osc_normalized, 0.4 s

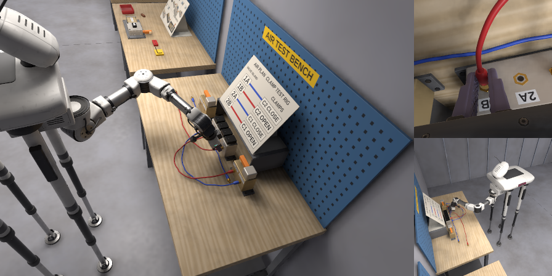R 828 -190 918, 48 -5 -88, 11 99 0, 14. Base. Camera 298 -894 1880, 38 59 -72, 89 -44 11

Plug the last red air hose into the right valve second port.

[0.035, -0.006, 0.005, -0.004, -0.014, 0.003, 1.00, -0.002, 0.000, 0.000]
